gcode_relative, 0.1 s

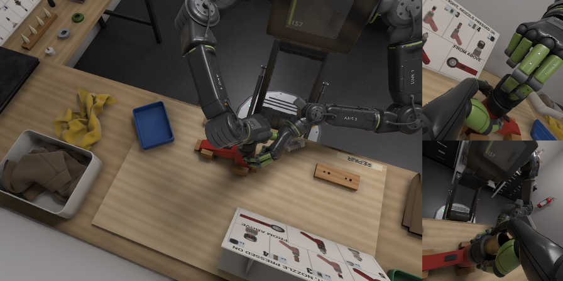R 493 -68 206, 0 1 -100, -84 54 0, 47, tips 15 12 124, 23 75 125, 5 73 125, -10 42 57, -22 42 51. L 490 -69 129, 25 -90 -34, -96 -27 0, 53, tips 16 -16 124, 24 -82 125, 6 -84 125, -10 -43 56, -22 -42 51. Camera 857 -14 962, -38 -19 -91, -36 93 -4

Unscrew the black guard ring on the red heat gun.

T1 G91 G1 X-0.4 Y0.4 Z0.0 A-0.1 B-0.2 C8.8 S32.3
T2 G91 G1 X0.0 Y0.0 Z0.0 A0.0 B0.0 C0.0 S37.6
